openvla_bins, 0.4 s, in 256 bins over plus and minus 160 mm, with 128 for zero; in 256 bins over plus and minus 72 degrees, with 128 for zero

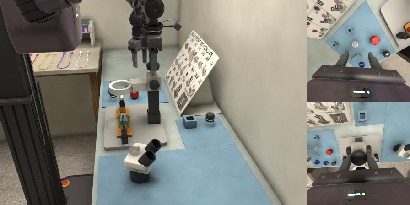R -2 -139 1048, 0 87 50, 13 49 -86, 47. L -66 -193 1366, 0 87 49, -61 40 -69, 60. Base. Camera 655, -1 -87 -49

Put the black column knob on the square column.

127 131 129 127 128 127 65 128 128 128 128 128 128 139 128 128 128
